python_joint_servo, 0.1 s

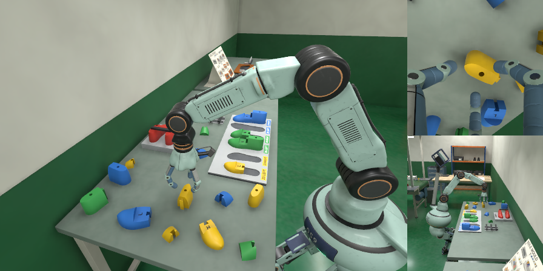R joints 26 20 89 6 61 -83, 464 -218 79, 0 0 -100, 57 82 0, 61, tips 0 -38 147, 33 20 146, -33 20 147. Torso joints 120. Base. Camera 560 292 598, -25 -81 -54, -95 31 -1
arm.servo_j([0.449, 0.345, 1.548, 0.105, 1.058, -1.451])
arm.gripper.move(0.061)
arm.move_thumb(0.000, -0.038, 0.147)
arm.move_index(0.033, 0.020, 0.146)
arm.move_middle(-0.033, 0.020, 0.147)
torso.move(0.120)
base.move(0.000, 0.000, 0.000)

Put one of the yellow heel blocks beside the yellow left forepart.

arm.servo_j([0.450, 0.362, 1.575, 0.111, 1.014, -1.455])
arm.gripper.move(0.060)
